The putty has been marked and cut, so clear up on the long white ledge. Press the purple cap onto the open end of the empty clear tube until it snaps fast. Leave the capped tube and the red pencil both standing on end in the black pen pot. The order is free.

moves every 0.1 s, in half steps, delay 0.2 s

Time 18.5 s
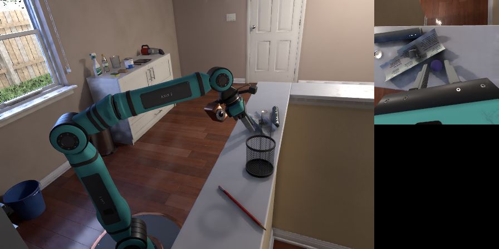C528 R551617447549587492485500401039

hold
R499498501500500500492
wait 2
R496478502
R496458502
R496442502
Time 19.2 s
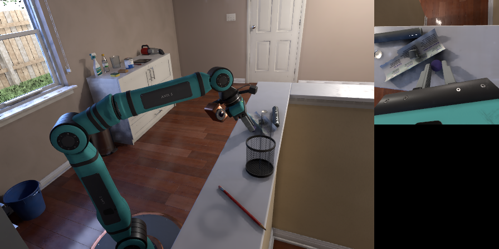C528 R551617447549587492485500401027

R497436503
R497444503
R497456503
R496472502
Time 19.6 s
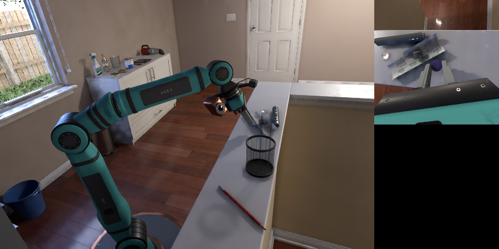C528 R551610447549587492485500401027

hold
hold
hold
hold
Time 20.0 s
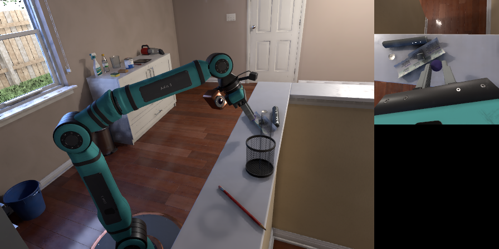C528 R551604447549587492485500401027

R496474499499502499500
R496450493499506499500
R492422471500514500500
R487406447500524500500
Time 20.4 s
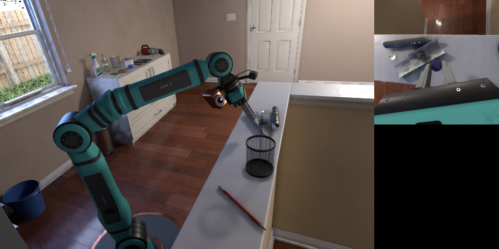C528 R551603447549587492485500401027

R480402416500530500500
R475410395499534499500
R472420378499536499500
R470426371499536499500
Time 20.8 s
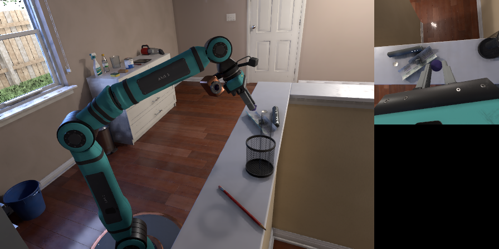C528 R549589438548587486473500404027

R467428368500536500500
R466428370500536500500
R466432375497534500500
R469438384497530500500
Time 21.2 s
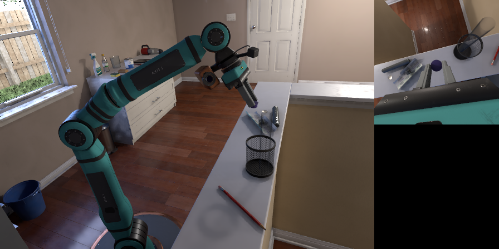C528 R545577418545587478455500411027

R478450397497526500500
R487464414499520499500
R498482438499514499500
R503494459
